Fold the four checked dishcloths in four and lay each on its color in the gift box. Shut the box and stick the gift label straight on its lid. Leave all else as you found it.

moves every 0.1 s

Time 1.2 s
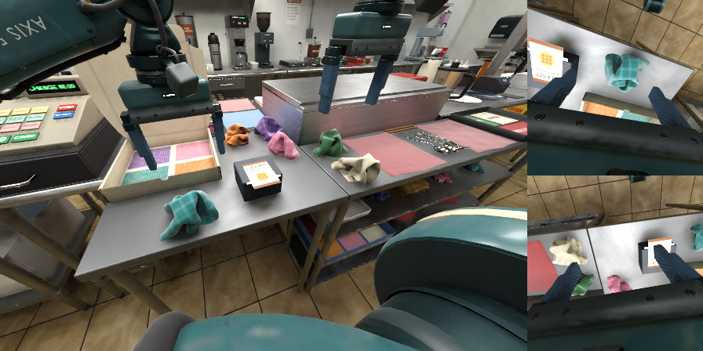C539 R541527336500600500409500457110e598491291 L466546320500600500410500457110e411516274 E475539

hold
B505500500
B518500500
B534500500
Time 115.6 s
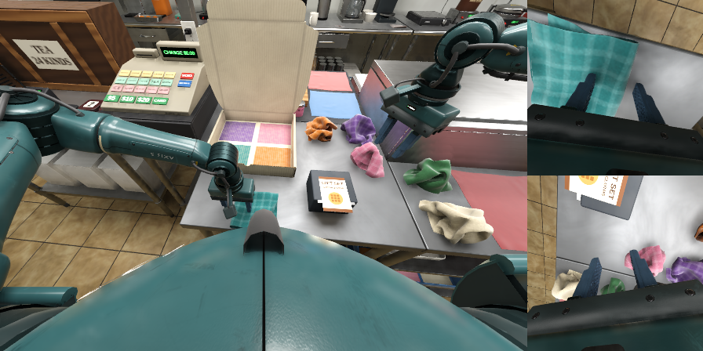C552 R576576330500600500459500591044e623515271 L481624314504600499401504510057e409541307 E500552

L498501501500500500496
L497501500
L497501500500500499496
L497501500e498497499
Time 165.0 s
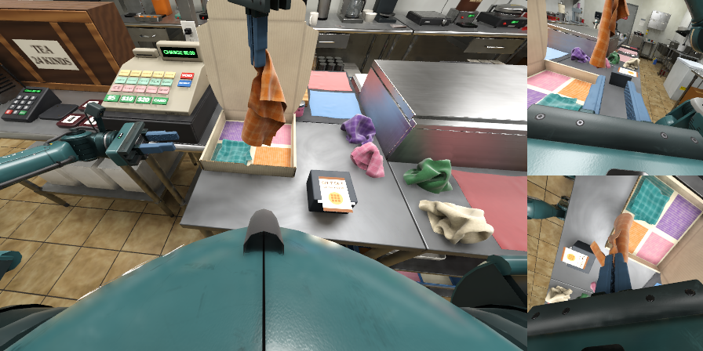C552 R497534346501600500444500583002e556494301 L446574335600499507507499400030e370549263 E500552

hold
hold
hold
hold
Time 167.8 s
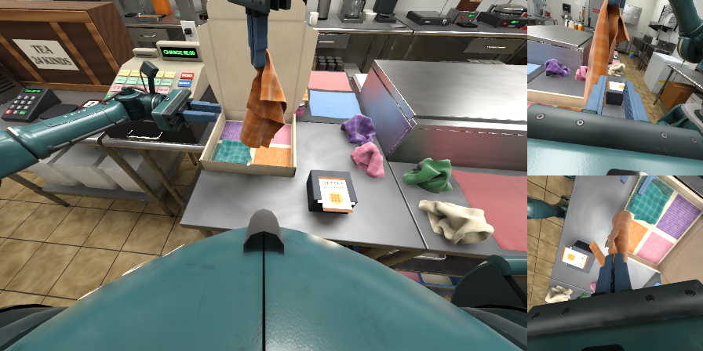C552 R497534346501600500444500583002e556494301 L475560345599499483483500401026e384551287 E500552

L528487511500506500500
L526488509500506500500
L516492505500504500500
L506497501
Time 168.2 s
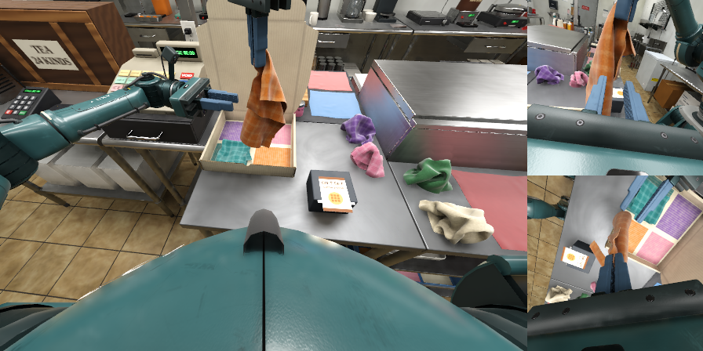C552 R497534346501600500444500583002e556494301 L484556348597500476476499403026e393550296 E500552

hold
hold
hold
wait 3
L503501499500507500493
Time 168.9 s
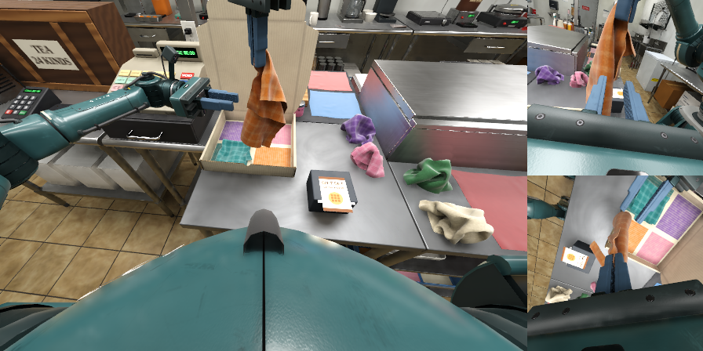C552 R497534346501600500444500583002e556494301 L484555348597499476476500403026e393550296 E500552

L507501498500514500500e524496519
L510502498500517500500
L509502497500516500500
L508501496500510500500
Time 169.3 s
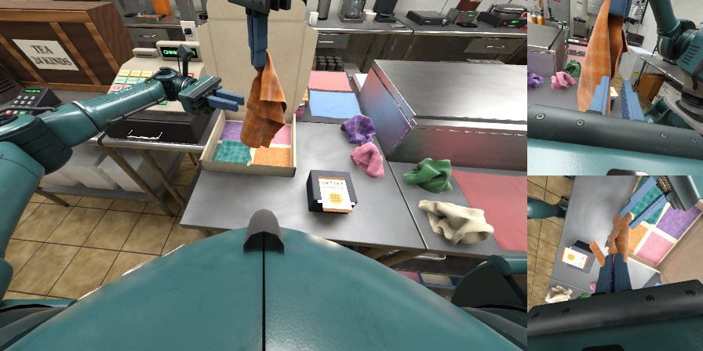C552 R497535346501600500444500583002e556494301 L487556347590499457457499410019e405549304 E500552

L507500495500504500500
L508500495
L509501495
L508500495
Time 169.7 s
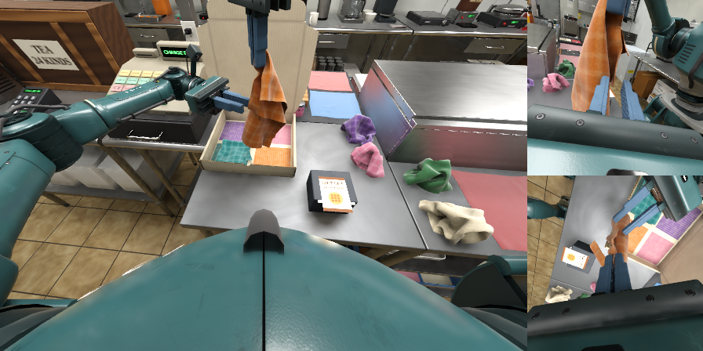C552 R497535346501600500444500583002e556494301 L491556345587499451451499413019e407550305 E500552

L508500496
L508500496
L508500496
hold
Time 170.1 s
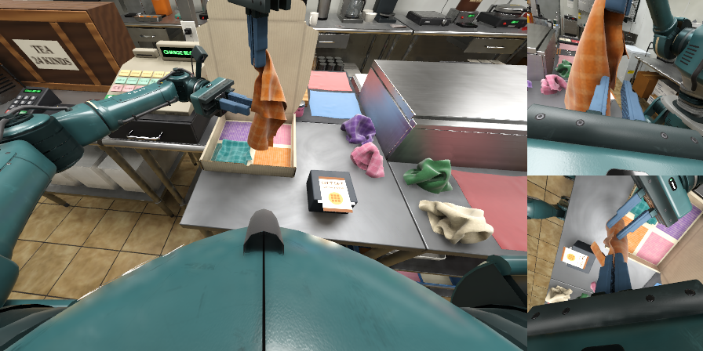C552 R497535346501600500444500583002e556494301 L494556343588499452452499412019e407550305 E500552

hold
L500500500
hold
hold
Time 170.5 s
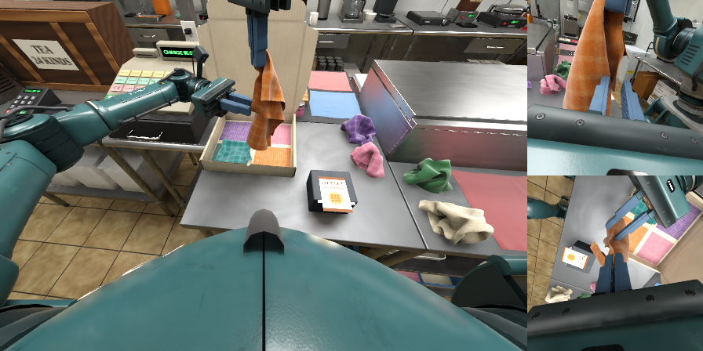C552 R497535346501600500444500583002e556494301 L495556343587499452452499413019e407550305 E500552

hold
hold
hold
hold
